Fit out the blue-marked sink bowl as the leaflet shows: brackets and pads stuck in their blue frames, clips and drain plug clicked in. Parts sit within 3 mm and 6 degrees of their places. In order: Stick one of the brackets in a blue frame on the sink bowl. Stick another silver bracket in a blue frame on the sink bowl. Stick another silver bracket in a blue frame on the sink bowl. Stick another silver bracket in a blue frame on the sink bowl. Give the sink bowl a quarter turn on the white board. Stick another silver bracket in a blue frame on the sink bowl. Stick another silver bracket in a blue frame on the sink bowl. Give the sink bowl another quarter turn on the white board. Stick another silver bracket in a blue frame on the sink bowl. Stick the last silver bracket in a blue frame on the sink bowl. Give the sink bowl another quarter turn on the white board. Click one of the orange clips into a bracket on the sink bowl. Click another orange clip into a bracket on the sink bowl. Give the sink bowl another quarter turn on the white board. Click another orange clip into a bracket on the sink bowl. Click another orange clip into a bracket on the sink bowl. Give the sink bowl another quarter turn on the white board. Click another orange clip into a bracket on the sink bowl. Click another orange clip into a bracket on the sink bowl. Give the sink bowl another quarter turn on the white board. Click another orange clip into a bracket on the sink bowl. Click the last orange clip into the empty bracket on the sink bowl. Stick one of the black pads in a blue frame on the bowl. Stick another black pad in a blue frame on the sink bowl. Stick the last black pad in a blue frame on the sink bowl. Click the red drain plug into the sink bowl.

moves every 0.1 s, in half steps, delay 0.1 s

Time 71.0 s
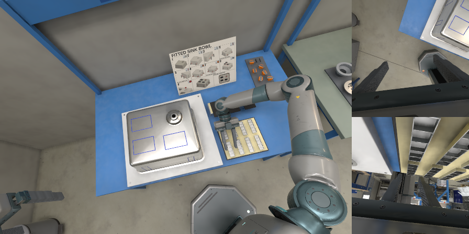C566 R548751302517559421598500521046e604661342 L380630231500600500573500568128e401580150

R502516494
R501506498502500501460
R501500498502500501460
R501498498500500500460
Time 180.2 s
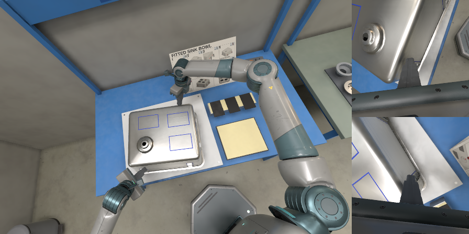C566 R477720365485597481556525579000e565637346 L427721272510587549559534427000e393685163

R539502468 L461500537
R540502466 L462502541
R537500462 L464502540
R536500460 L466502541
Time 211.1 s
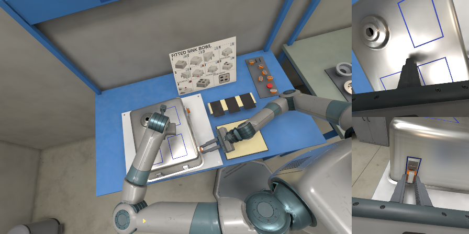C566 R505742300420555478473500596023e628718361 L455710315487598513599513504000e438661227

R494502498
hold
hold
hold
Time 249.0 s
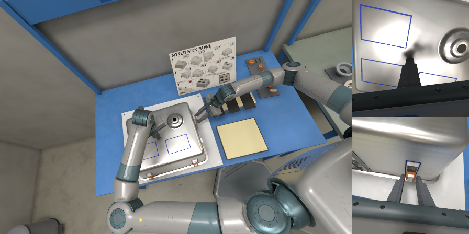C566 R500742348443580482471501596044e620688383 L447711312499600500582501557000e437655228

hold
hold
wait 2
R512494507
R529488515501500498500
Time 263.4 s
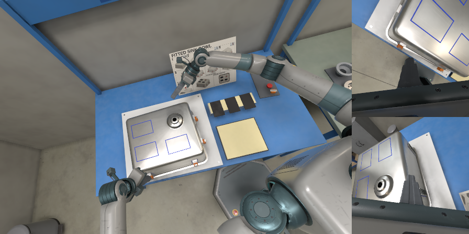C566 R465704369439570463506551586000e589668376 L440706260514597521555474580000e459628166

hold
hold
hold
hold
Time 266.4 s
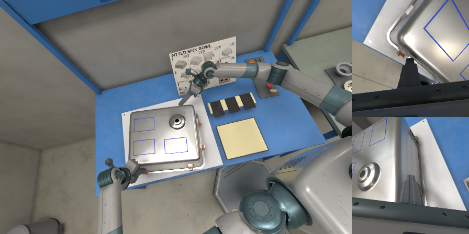C566 R478720363438571466508549587000e605682380 L426722272516597519555475580000e448639182

R539502468 L469494540
R538504467 L470496542
R536504464 L471496545
R535504462 L473496544
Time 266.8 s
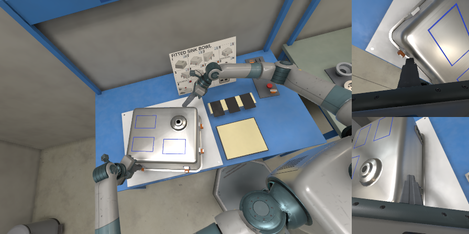C566 R483720361438571466508549587000e610683382 L421721276516597520555475580000e445642187

R533504461 L473496545
R532504458e516506504 L475494546
R531504456e514504503 L477496547
R532504452 L477496547
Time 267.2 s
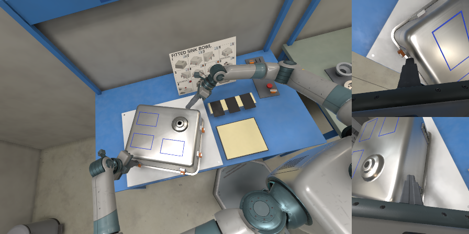C566 R488720357438571466508549587000e615684383 L416721281515597519555476580000e443645193

R529504451 L478496547
R527504450 L480494548
R525504449 L482496549
R525504449 L483496551
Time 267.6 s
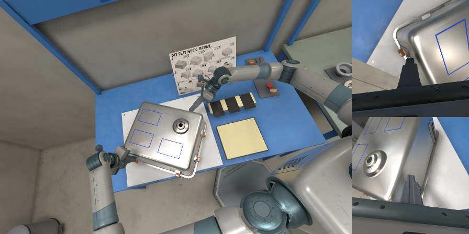C566 R492720352438571466508549587000e619685384 L412721287515597519555476580000e441648199

R523504453 L488496551
R522504453 L490496550
R519504454 L491496548
R517504453 L491496548
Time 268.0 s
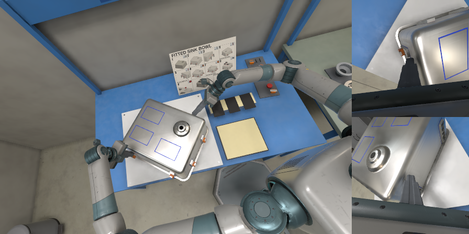C566 R497720345439571465508549587000e621687384 L408721295514597520554476580000e439650206

R518504449 L491496548
R517504449 L491496548
R515504448 L491496548
R514504450 L494496547
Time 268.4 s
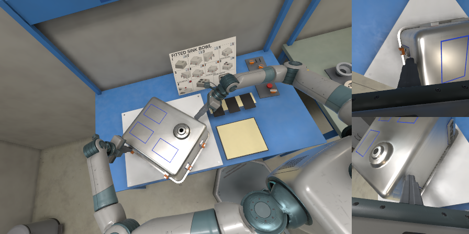C566 R499720339438571465508550587000e622688383 L405721300514597520554476580000e438652213

R513504447 L494496547
R510504448 L496496547
R509504446 L496496547e497506550
R507504447 L497496548e496504552
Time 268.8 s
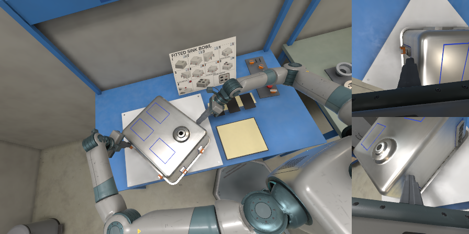C566 R502720332438571465508550586000e622690382 L403721307514597520555475580000e437654221

R505504446 L499496549
R502504448 L502496548
R500504447 L502496548
R498504448 L504496548
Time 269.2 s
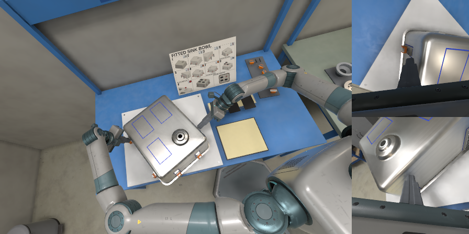C566 R503720325438571465508550586000e620692381 L401721314514597520555475580000e437654228

R498504448e472506488 L504496546
R495504449 L507496545
R493504449 L509496546
R491504448 L509496546
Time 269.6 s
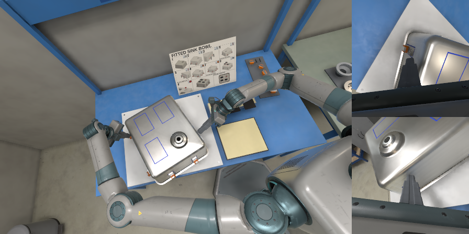C566 R502720318438571465508550586000e617693379 L400721321514597521555475580000e437655235

R489504449 L511496546
R488504451 L513496545
R488504451 L515496546
R487504455 L517496542
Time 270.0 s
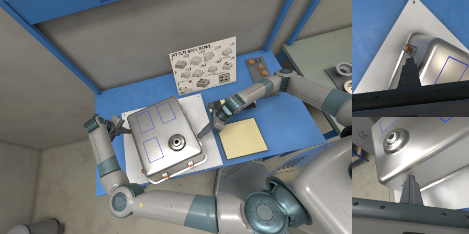C566 R501720310439571464507550586000e613695376 L401721328514597521555475580000e438656241

R487504459 L516496538
R490504464 L516496531
R491504473 L515496524
R494504481 L513496517
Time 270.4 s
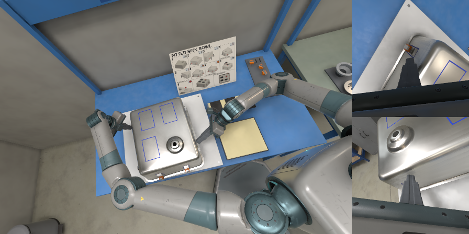C566 R499720305439570464507550586000e609696374 L402721333514597521555475580000e438656246

L511496510
hold
hold
R514498503503498499500 L496484499
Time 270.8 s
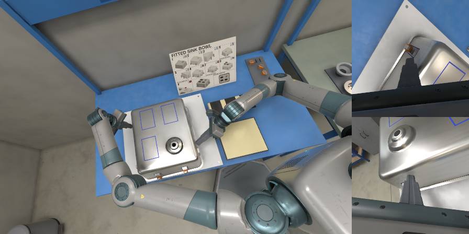C566 R499720304439570464507550586000e608697373 L402721333514597521555475580000e438656247

R534492512506496500500 L484468492500500500500
R556488533515490501500 L482440481498502506500
R573490550523484500540 L494418470495504509500e492456486
R588500573534476500540 L531404462488508515500e491452467
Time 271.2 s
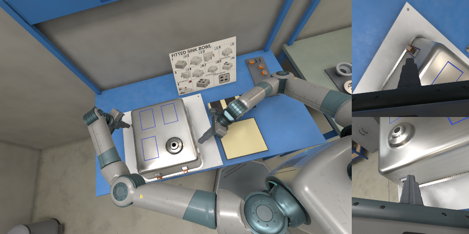C566 R506719308440573466503544590012e614694377 L399714331513597520556477579000e438653246

R599510591544468497532 L572404460485512518500
R603518608549462494500 L614430467481514518500
R605522615551456493500 L642462477479516518500
R604526619552454491500 L659490483481516512500
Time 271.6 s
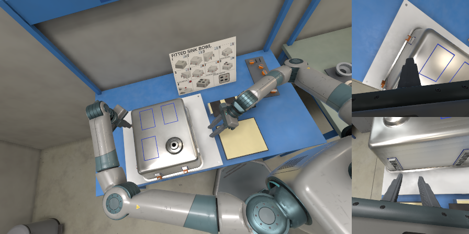C566 R522722324447581475486520597044e627682387 L414702326503599510563490577000e436647238

R603526621552452491500 L664500489483514506500
R605526621550452491500e589420537 L652502487487510502500
R606526619549452488500e590426528 L633498487489508500500e498500518
R606526617547452487500 L602498488
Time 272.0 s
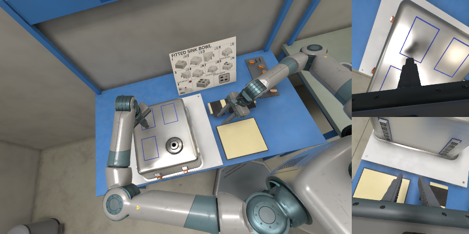C566 R540727347457590488457491590044e642670394 L440702324499600501569500573000e436648239

R606524617547452487500 L576498491496504499500
R608524618545450487500 L546500496
R608522618543450486500
R610520619544450484500 L511498500
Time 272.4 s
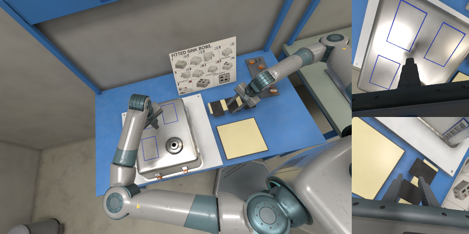C566 R555731364464593499436476573044e658661395 L447702323499600500570500572000e437647239

R611520617544452484500
R611516617545450482500e591458490
R611516615543450482500e588462485
R611516615544450480500e587462483
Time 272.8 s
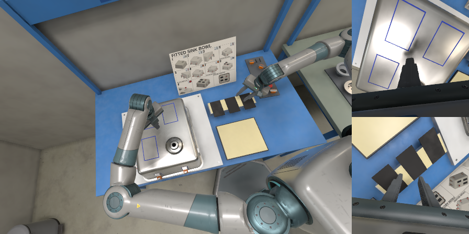C566 R573734383471595513416468544044e674654394 L448702323500600500570500572000e437647240

R611516615542450479500
R611516617542450477500 L503498499
R609516616541450475500
R608516618540452472500
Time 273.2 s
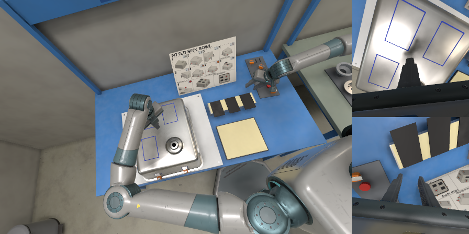C566 R590737402476593528405472511044e688650390 L448702323500600500570500572000e437647240

R609518616538454471500
R608518618536458471500e554484475
R605518615534464472500
R594516604526470475500
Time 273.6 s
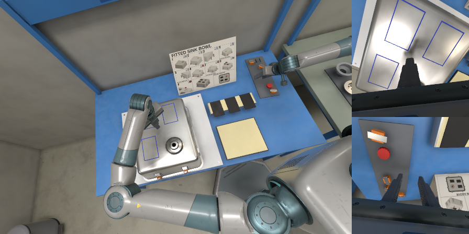C566 R608740422483589542402489483044e698647385 L448702324500600500570500572000e437647240

R580514589519478482500
R563510568511486487500
R546506549507492492500
R526502527
